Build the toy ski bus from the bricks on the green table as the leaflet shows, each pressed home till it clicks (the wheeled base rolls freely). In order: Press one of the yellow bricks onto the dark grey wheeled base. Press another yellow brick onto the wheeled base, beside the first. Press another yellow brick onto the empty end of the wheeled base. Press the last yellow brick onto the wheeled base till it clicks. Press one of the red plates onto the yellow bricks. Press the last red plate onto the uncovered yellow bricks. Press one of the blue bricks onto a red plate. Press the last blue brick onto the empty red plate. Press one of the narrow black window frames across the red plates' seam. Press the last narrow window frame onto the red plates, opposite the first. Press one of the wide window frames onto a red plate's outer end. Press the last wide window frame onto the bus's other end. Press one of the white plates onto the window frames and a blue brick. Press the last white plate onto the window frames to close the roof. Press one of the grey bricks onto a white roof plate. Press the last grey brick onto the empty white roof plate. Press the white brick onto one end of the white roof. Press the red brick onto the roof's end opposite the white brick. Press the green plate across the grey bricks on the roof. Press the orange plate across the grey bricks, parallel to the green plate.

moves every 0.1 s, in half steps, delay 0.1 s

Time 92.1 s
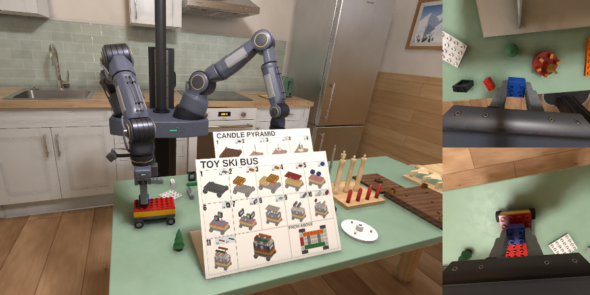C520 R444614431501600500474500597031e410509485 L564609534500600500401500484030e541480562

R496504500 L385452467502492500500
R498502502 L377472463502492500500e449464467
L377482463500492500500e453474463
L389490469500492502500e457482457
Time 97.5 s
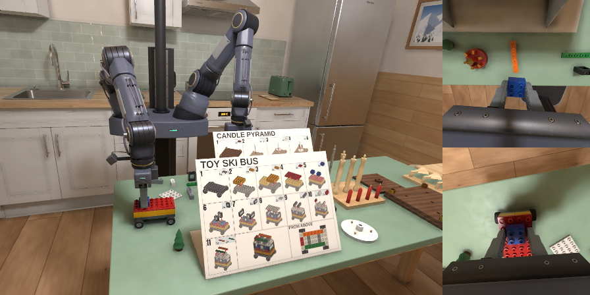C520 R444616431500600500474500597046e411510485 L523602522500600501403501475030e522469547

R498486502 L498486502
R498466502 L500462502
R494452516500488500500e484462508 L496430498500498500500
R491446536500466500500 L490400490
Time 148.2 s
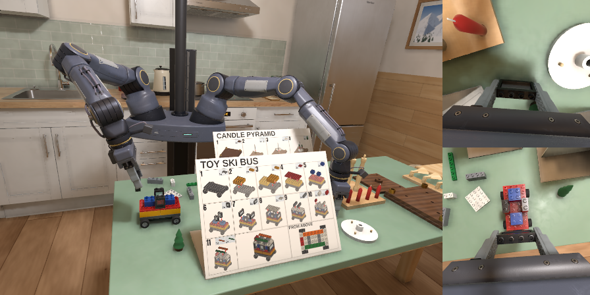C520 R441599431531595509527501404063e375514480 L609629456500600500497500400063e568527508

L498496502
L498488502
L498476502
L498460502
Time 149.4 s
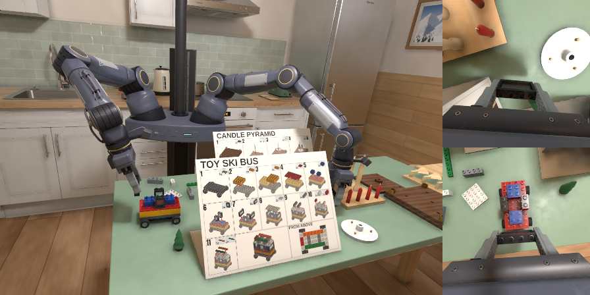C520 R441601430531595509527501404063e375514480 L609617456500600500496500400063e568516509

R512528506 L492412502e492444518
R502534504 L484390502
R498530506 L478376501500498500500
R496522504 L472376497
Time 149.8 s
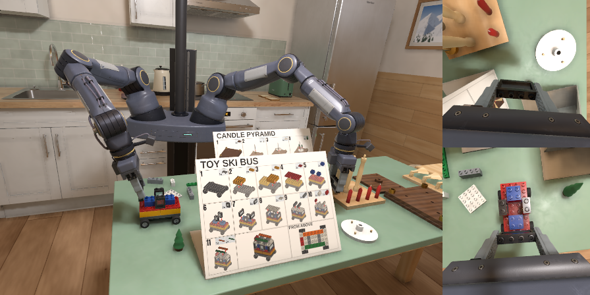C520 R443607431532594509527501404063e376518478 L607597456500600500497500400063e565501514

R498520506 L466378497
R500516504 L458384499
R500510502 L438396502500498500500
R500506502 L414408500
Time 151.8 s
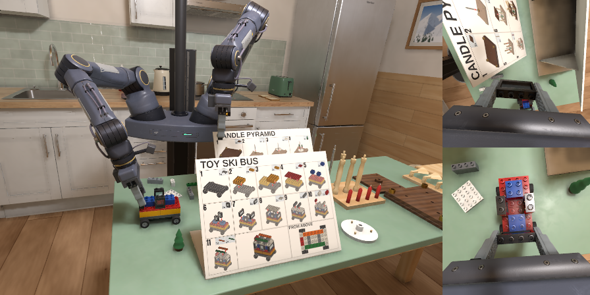C520 R443612432532594509527500404063e377521478 L499560451500600500502500400063e526467516

L388540501
L400558501e447532445
L430572502500498500500e459536449
L458578503
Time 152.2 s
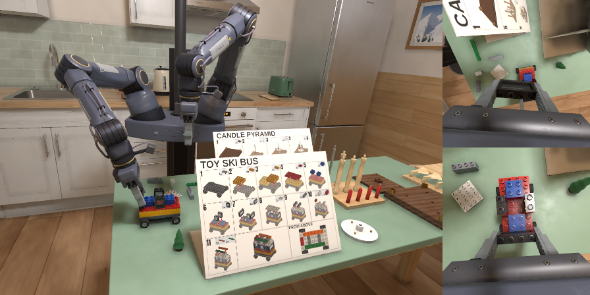C520 R443612432532594509527500404063e377521478 L472571450500600500502500400063e512473503

L480564505
L494542502
L500520502
hold
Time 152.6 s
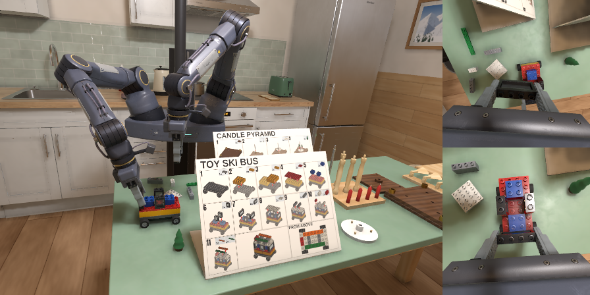C520 R443612432532594509527500404063e377521478 L468584450500600500503500400063e509477498

L500498502
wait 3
L502500502
L504500502
hold
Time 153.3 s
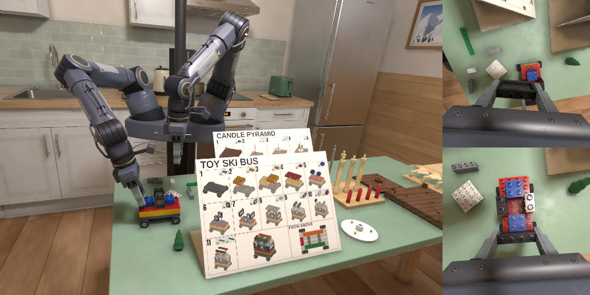C520 R443612432532594509527500404063e377521478 L469584450500600500503500400063e509477498

hold
L500498502
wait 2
R500496502
R502494500
R502494496
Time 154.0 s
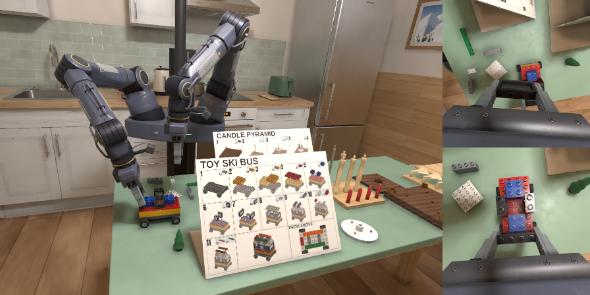C520 R443612432532594509527500404063e377521478 L469584450500600500503500400063e509477498

R502498496
R502504498
R502506500
hold
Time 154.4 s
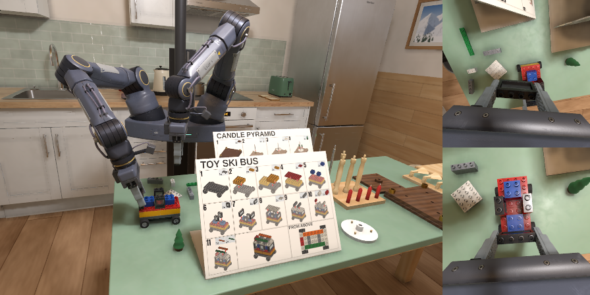C520 R443613431532594509527501404063e378521477 L469584450500600500503500400063e509477498

R500500502
hold
hold
R502506502
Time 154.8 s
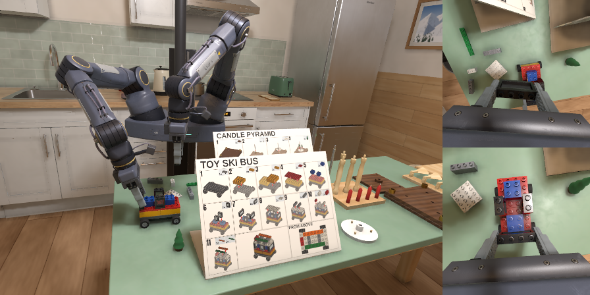C520 R443613431532594509527501404063e378521477 L469584450500600500503500400063e509477498

R502510502
R502516502
R500520502
R500518502
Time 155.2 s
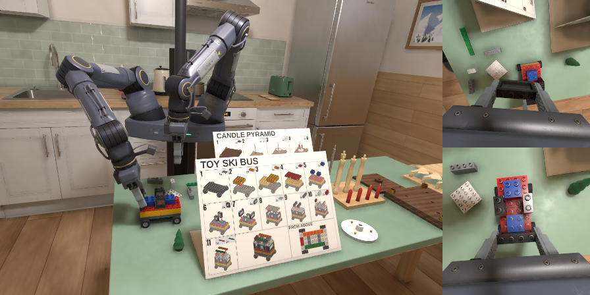C520 R444613431532594509527500404063e378522477 L469584451500600500503500400063e509477498

R500518500
R500520500
R500518500498500502500
R498512500
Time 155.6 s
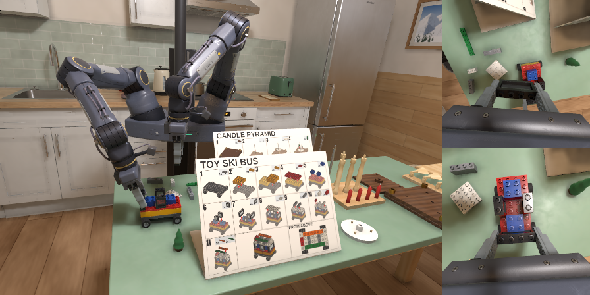C520 R444614431533594510527500404063e378523477 L469584451500600500503500400063e509477498

R496504500
hold
R500504502
hold
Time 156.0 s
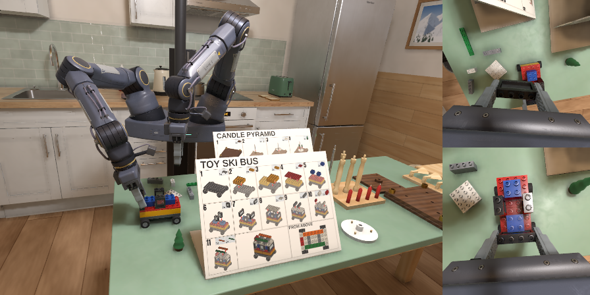C520 R444613431532594509527500404063e378522477 L469584450500600500503500400063e509477498

hold
hold
R500504502500500500515
hold
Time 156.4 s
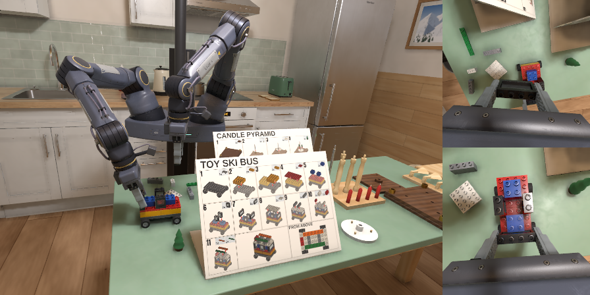C520 R444613431532594509527500404063e378522477 L469584450500600500503500400063e509477498

hold
hold
hold
hold
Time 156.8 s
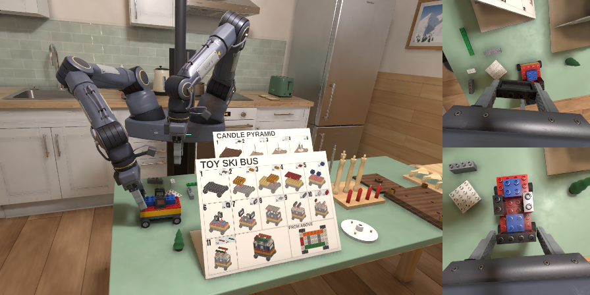C520 R444614431532594509527501404078e378522477 L469584450500600500503500400063e509477498

R500496502
R500484502
R502462502
R484440506498500502500 L504500490498496500500
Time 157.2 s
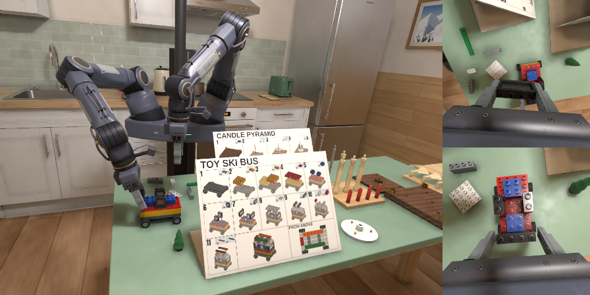C520 R444612431532594509527501404078e378520478 L469584450500600500503500400063e509477498

R458424511498500506500e469448523 L507502472498490500500
R424432518496500512500e453446533 L507520456500482500500
R397458525496500514500e443448541 L507546446500474502500
R379480529496500514500 L507564454498474502500
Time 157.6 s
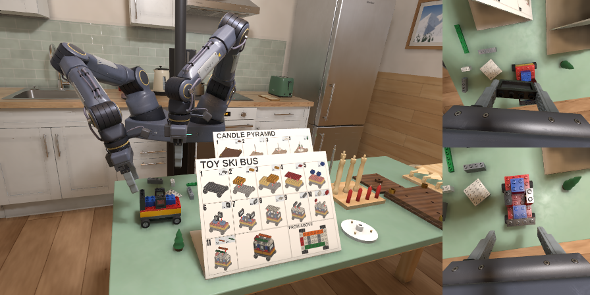C520 R432598434526596507527500404078e368507485 L470587443500600500513500401063e507483493

R375492529496500514500 L503568474498476500500
R373494531496500516500 L502558492498484500500
R373492531496498516500 L502542500
R377490531496498516500 L504524504
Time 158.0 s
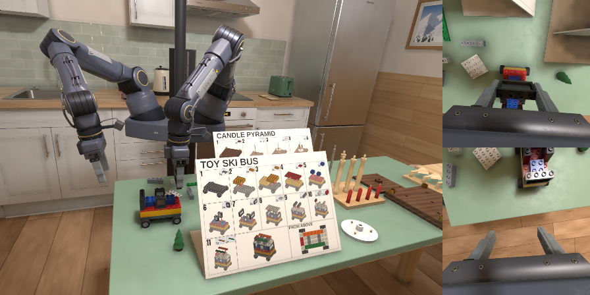C520 R405596440515599504527499404078e356499496 L471600437500600499527499404063e504491488

R377490529496500516500e459476549 L502510504500498500500
R389492527496500514500e465482545
R401496527498500514500e473484539 L500498502500500500500
R425498522498500512500
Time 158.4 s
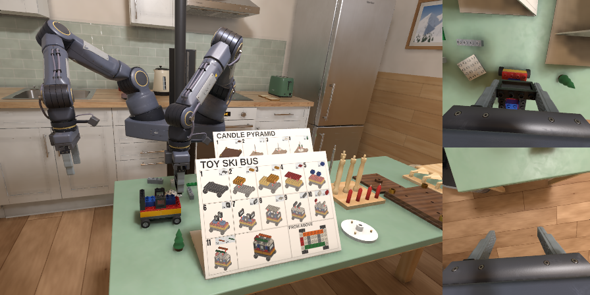C520 R379595445505600501527499404078e348493506 L471603438500600499528499404063e504491487

R446498517498500508500 L502498502
R470498511
R492498506
hold
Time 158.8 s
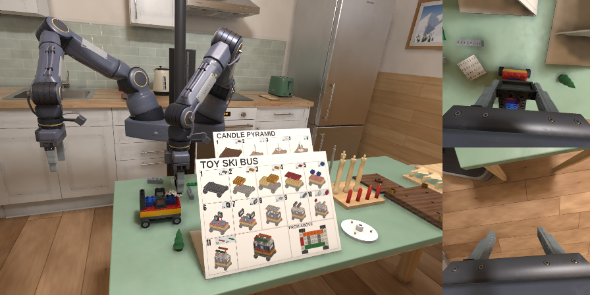C520 R369595448500600500528500404078e347492510 L471603438500600499528499404063e504491487

hold
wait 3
R504498502
hold
hold
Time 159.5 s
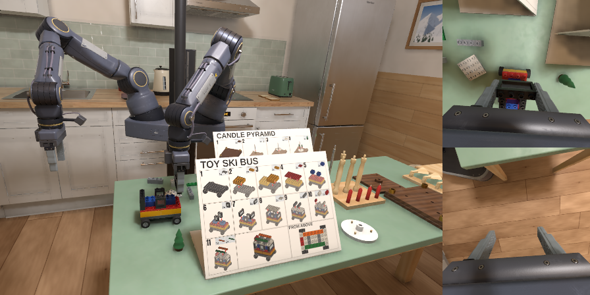C520 R369595448500600500527500404078e347492509 L471603438500600499528499404063e504491487

L502500502
L500506504
L498514506
L498522508
L500528506e504522488
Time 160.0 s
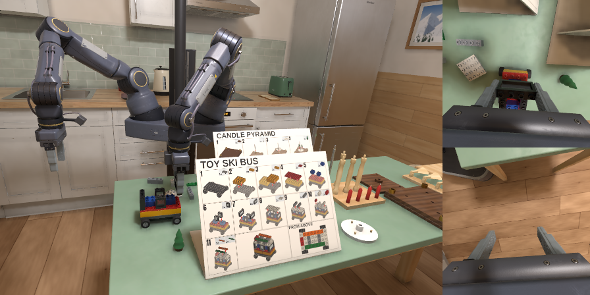C520 R369595448500600500527500404078e347492509 L470605438500600499528499404063e503493486

L502528504e504524486
L502524502e500520488
L500518500e496516492
L498514500e494516492
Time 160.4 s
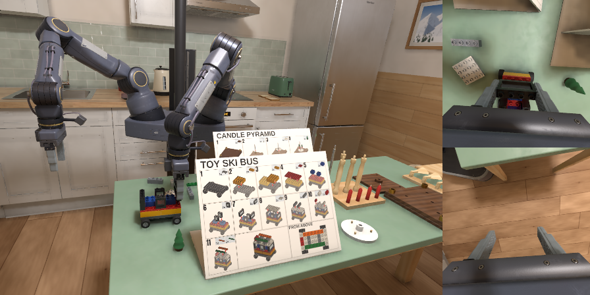C520 R369595448500600500527500404078e347492509 L470610439500600499528500404063e503496484

L500510500e496512494
R502496502 L500506502e498508496
L502506502e498508496
L500506504e498508496
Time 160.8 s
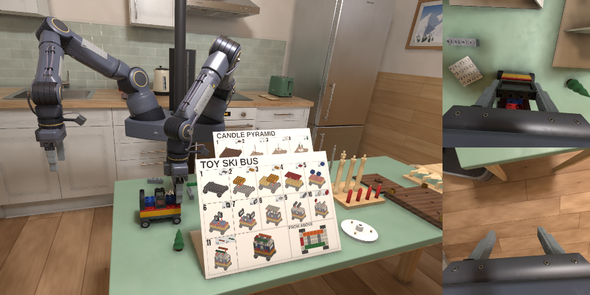C520 R369595448500600500527500404078e347492509 L470613439500600499528499404063e502498483

Le498506496
hold
hold
hold
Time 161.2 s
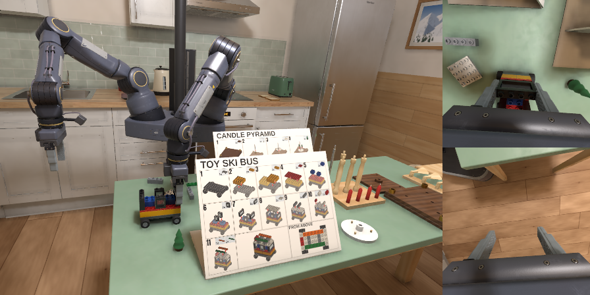C520 R369594448500600500528500404078e347492509 L470614439500600499528499404063e502498483

L502504502
L502510504
L502514504
L502516504502500500500
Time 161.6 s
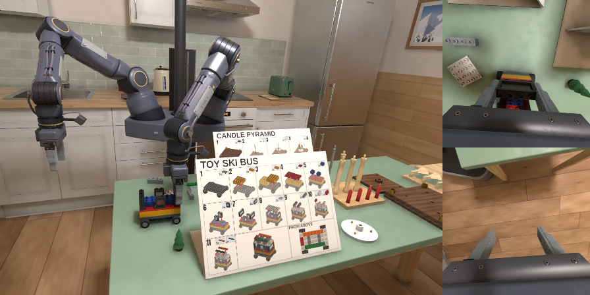C520 R369594448500600500527500404078e347492509 L470614439500600499528499404063e502499483

L502514504
L504514504
hold
hold
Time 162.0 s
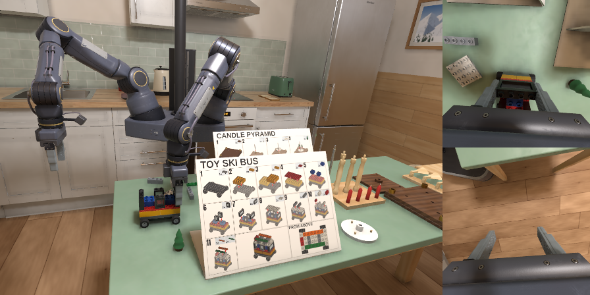C520 R369594448500600500527500404078e347492509 L469615438499600499528500404063e502499483

L504506504
L504498504
L504496504
hold
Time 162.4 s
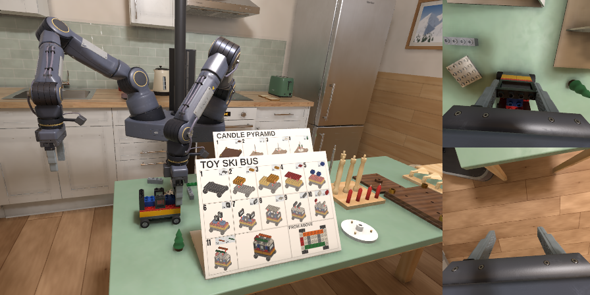C520 R369595448500600500528500404078e347492509 L470615439500600500528500404063e502499483

hold
hold
hold
hold
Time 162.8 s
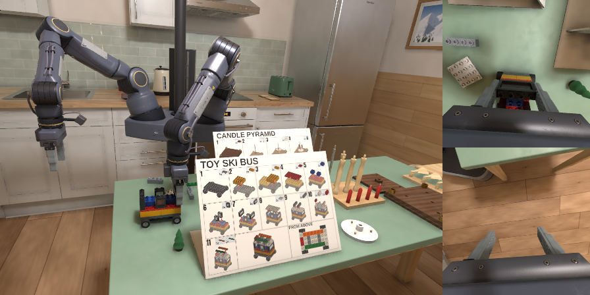C520 R369594448500600500527500404078e347492509 L470614439500600500528500404063e502499483

L500498502500500502515
hold
hold
hold
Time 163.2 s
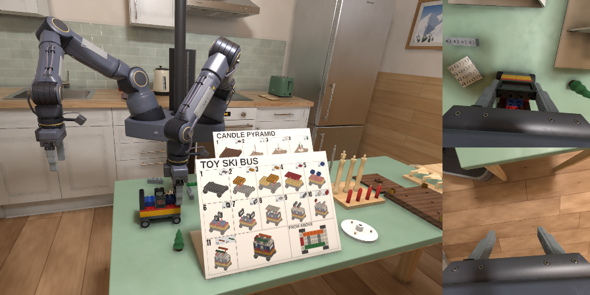C520 R369594448500600500527500404078e347492509 L470615439499600500528500404063e502499483

hold
hold
R516498506500504500504 L504488502
R538500511500512500500 L504466502
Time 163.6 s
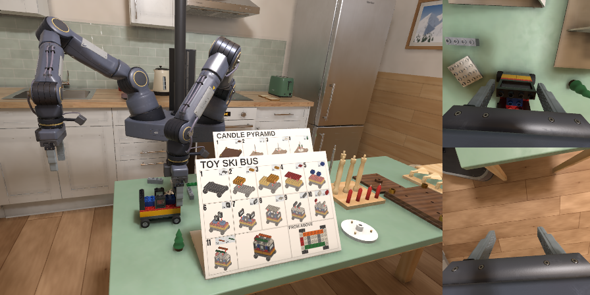C520 R370595448500600500527500404078e347491509 L470614439499600500528500404078e503498483

R568498518500520502500 L504436502500502500500
R599498525500528502500 L502410500500504500500
R621496531500534500500 L502388500500506500504
R625498535500536500500e555486467 L506376506500508500500
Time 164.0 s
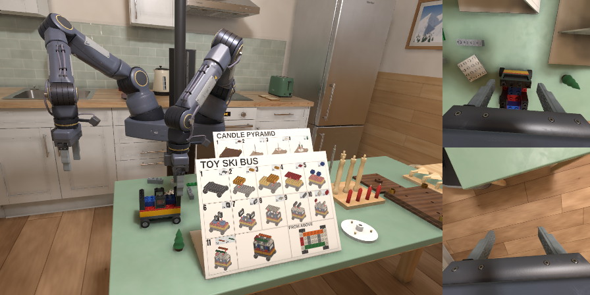C520 R387595452500600500510500401082e356487505 L470599438499600500526500403078e505487490

R627500535500536500500e559492462 L512372512500508500500
R635504535500538500500 L520370515500510500500
R635508533500538500500 L535380525502510500500
R627510529500536500500 L555398541502508498500e550452563
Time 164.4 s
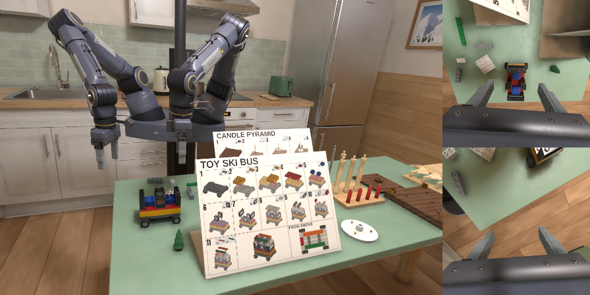C520 R415595460499600500483500401082e372485496 L473571441499600499519500402082e512474502

R625518529500536498500 L577426552500508500500
R619528529500536498500 L596466560500508500500
R615544529500538500500 L604492565500510500500
R613566529500538500500e609544457 L608500571502510500500
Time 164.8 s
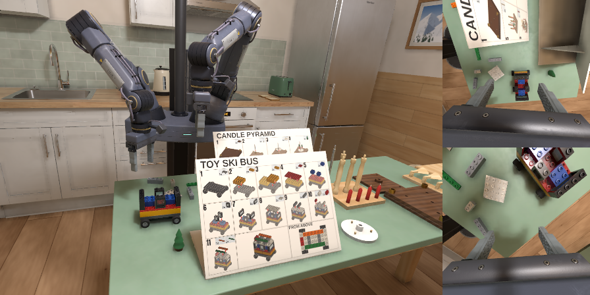C520 R441601466500600500457500410082e393488487 L491559452499600499513499401082e525465518

R593582524498536498500e599556461 L608500573502508500500
R556590513498532498500 L608498573500508498500
R528580505500522498500 L608496573500510498500
R512560502500512500500 L608496571502510500500
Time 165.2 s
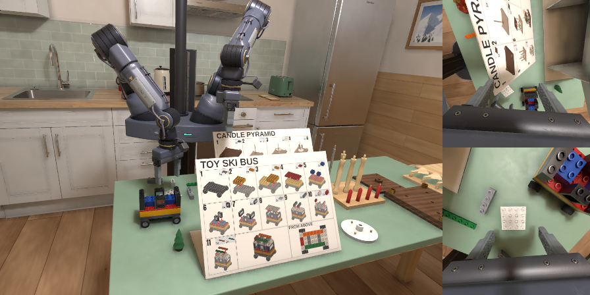C520 R458618470499600500436500423082e411500481 L514559467499600499506499400082e533460536

R502534500 L608498571502508500500
R500512500 L606500573500508498500
L604500575500510498500
R498498502 L604500575502510500500
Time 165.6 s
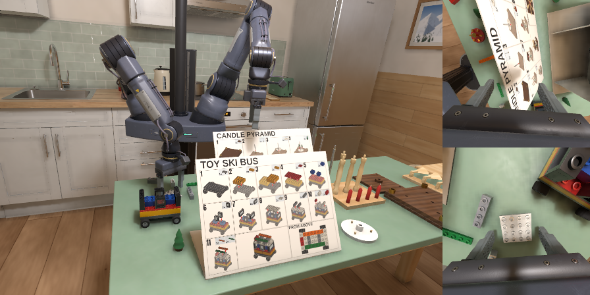C520 R459625470499600500434500425082e413504480 L538559483499600499499499400082e534457551

L604500573502508500500
L606498569500508498500
L610496571500510498500
L610496571500510500500
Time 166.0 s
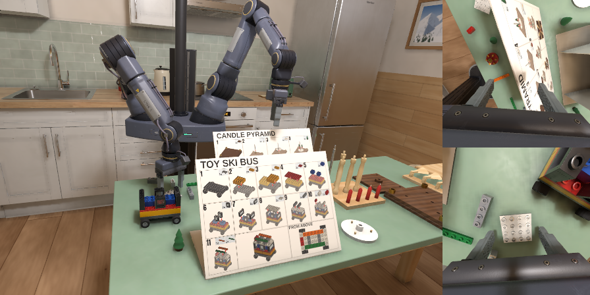C520 R459625470499600500434500425082e413504480 L561559498499600500492500400082e532456557

L610498567500510500500
L610500567500510498500
L604502567502508498500
L602500571502508498500
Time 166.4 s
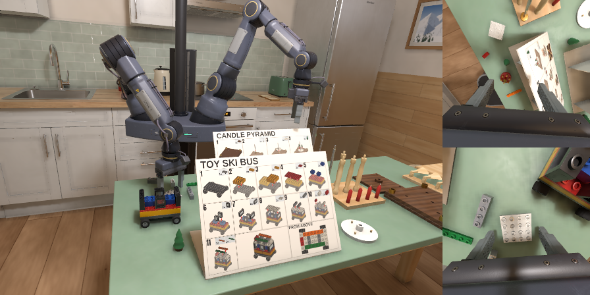C520 R459625470499600500434500425082e413504480 L585559513499600500485499401082e535457555

L594520566500510498500
L581556554500510498500
L561590538500510500500
L541610527500510500500
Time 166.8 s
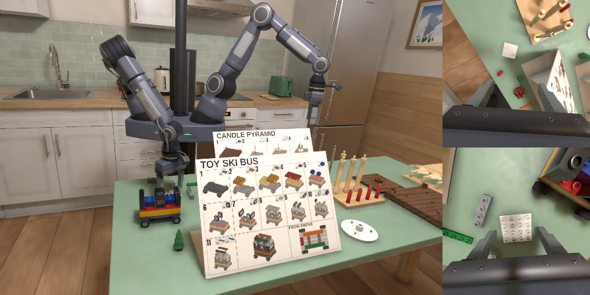C520 R459625470500600500434500425082e413504480 L604567526499600500479500402082e547464547

L522620517500510498500e567556472
L512624512500510498500
L508626510500508498500
L508624504500508498500
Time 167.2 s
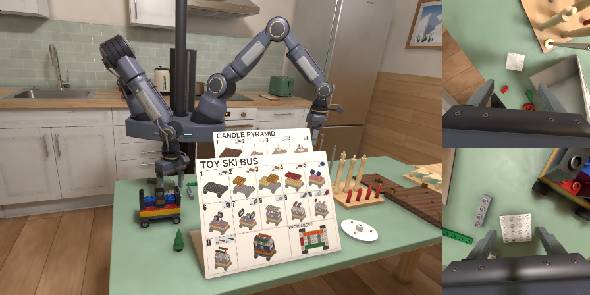C520 R459625470499600500434500425082e413504480 L610593530499600501472500404082e561478541

L504620502500508498500
L500608498498508498500
L498584498498506498500
L498562500
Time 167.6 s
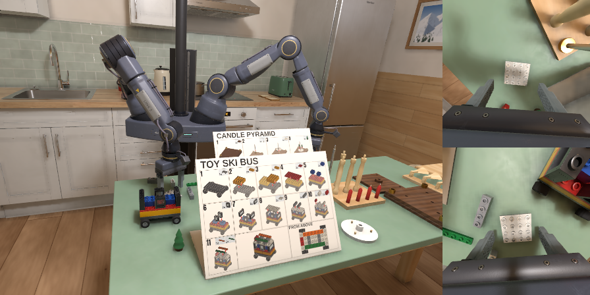C520 R459625470499600500434500425082e413504480 L611618530499600500467500406082e572494538

L498534500500502500500
L498514500
hold
hold
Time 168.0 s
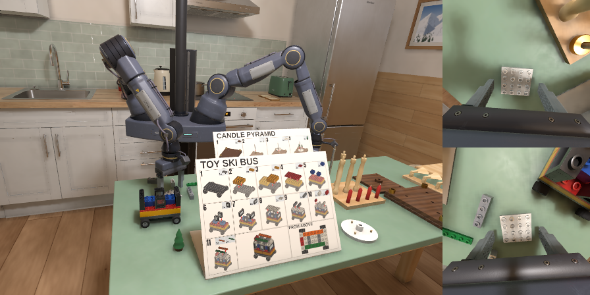C520 R459625470499600500434500425082e413504480 L611625530499600501465500406082e574497537

hold
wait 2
R494500500500502498500 L496496502
hold
R496500502500500500500
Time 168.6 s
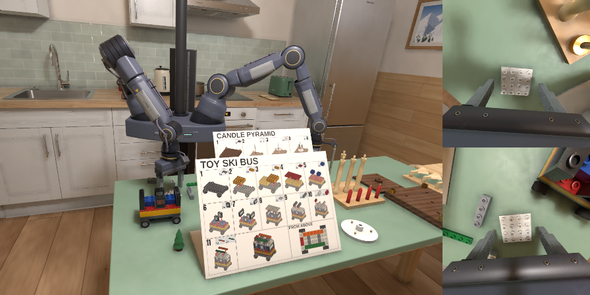C520 R458625469500600500433500426082e412504480 L611625530499600500465500406082e574497537

hold
hold
R498508502 L496510502498498498500
R498520502 L494520504
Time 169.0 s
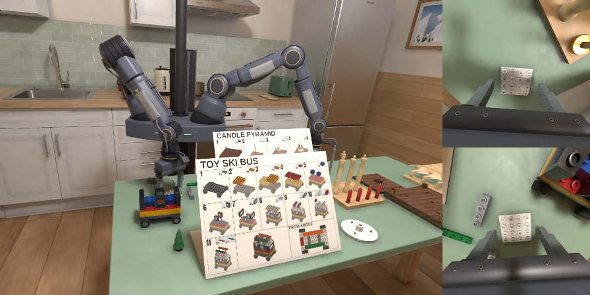C520 R459626470500600500433500425082e413504480 L611626530500600500466500406082e574498537

R500526504 L494526504
R500524504 L496526504
R498516500498500498500 L498520504
R498510500 L500510502
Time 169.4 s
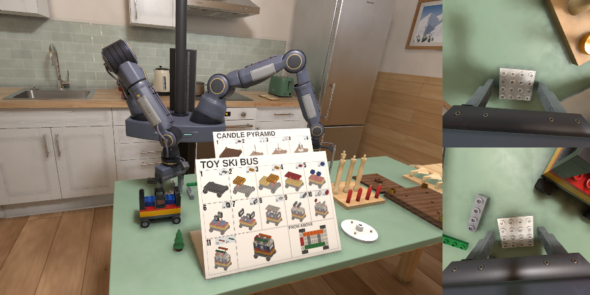C520 R459631470500600500433500425082e415507479 L610631530500600500466500406082e576502537

hold
L498500502
hold
R498500502500500500460 L498500502500500500460
R498500502500500500460 L498500502500500500460
R498500502500500500460 L498500502498500500460
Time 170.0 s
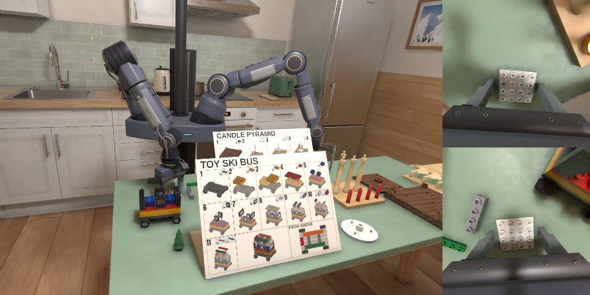C520 R459632470501600500433500425077e415508479 L610632530500600500466500406081e576502537

R498500502500500500460
R500500502500500500460 L496500498500500500460
R498500502500500500490 L498500500500500500490
R498494502500500500490 L498496502498500500490
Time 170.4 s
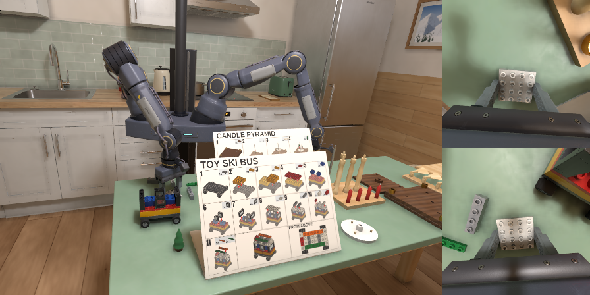C520 R459632470501600500433500425063e415508479 L610632530500600500466500406063e576502537

R498486504500500500490 L496486502498500500490
R498474502 L498474502
R498466500 L500464502
R498470500 L500468502
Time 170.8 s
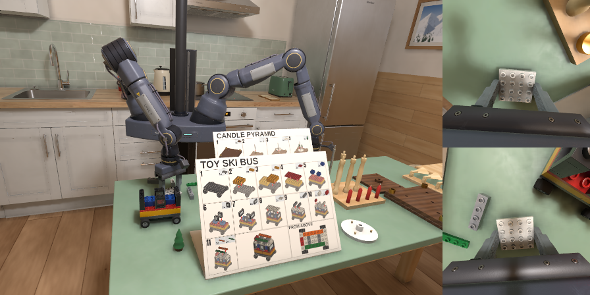C520 R459627470501600500434500425063e414504480 L610627530500600499466499406063e575498538

R498484502
hold
hold
hold
hold
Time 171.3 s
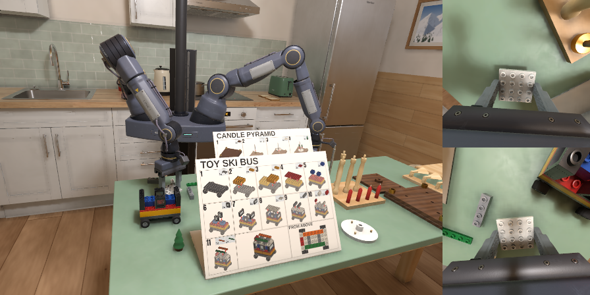C520 R459625470500600500433500425063e413503480 L610625530500600499466499406063e574497538

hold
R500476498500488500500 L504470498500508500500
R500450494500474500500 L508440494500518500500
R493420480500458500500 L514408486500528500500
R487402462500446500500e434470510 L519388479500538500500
